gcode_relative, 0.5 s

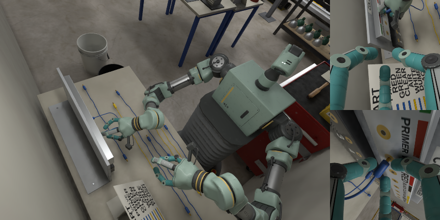R 655 -232 195, 70 -42 -58, 26 -60 75, 27, tips 0 -22 146, 16 10 145, -20 12 147. L 587 38 377, 30 -75 -59, -95 -21 -22, 25, tips 0 21 146, 18 -10 147, -18 -10 146. Base. Camera 788 140 1018, -44 -35 -83, -81 56 20

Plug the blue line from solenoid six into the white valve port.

T1 G91 G1 X-12.3 Y-2.7 Z-7.4 A0.5 B-13.1 C10.3 S31.1
T1 M100 (index) -0.6 -0.1 0.0
T2 G91 G1 X0.1 Y-0.3 Z0.0 A0.0 B0.0 C0.0 S25.5
